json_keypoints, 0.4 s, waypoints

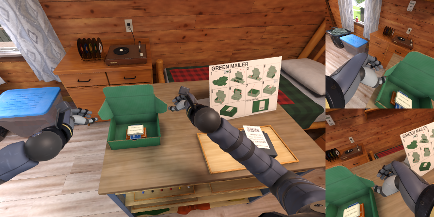R 548 -156 200, 54 53 -65, 73 -68 5, 26, tips 16 26 124, 21 67 125, 4 67 125, -12 68 121, -28 70 109. L 558 175 195, 50 -57 -65, -77 -63 -4, 26, tips 15 -26 125, 21 -68 126, 4 -68 125, -12 -68 121, -27 -70 110. Base. Head -12 46. Camera 129 -17 632, 68 -15 -72, -22 -98 0
{"right": {"points": [483.1, -220.1, 278.4, 530.8, -140.5, 198.9, 564.9, -171.9, 201.4], "thumb": [15.5, 25.9, 124.4], "index": [20.9, 67.3, 125.3], "middle": [3.9, 67.4, 124.9], "ring": [-12.1, 67.9, 121.1], "little": [-28.0, 69.9, 109.0]}, "left": {"points": [498.0, 243.8, 273.1, 540.1, 160.6, 194.1, 575.8, 189.7, 196.0], "thumb": [15.0, -26.5, 124.7], "index": [21.3, -67.5, 125.9], "middle": [4.3, -67.7, 125.4], "ring": [-12.5, -68.2, 121.5], "little": [-27.1, -70.0, 109.5]}, "base": [0.0, 0.0, 0.000], "head": [-0.218, 0.803]}

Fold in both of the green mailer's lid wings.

{"right": {"points": [494.2, -211.0, 269.6, 544.8, -134.6, 189.8, 572.5, -160.1, 191.8], "thumb": [14.5, 30.9, 124.4], "index": [20.9, 62.3, 125.3], "middle": [3.9, 63.4, 124.9], "ring": [-12.1, 63.9, 121.1], "little": [-28.0, 64.9, 109.0]}, "left": {"points": [512.2, 236.6, 264.7, 558.2, 156.7, 186.1, 584.9, 178.0, 187.4], "thumb": [15.0, -33.5, 124.7], "index": [21.3, -60.5, 125.9], "middle": [4.3, -62.7, 125.4], "ring": [-12.5, -63.2, 121.5], "little": [-27.1, -65.0, 109.5]}, "base": [0.1, 0.0, 0.000]}
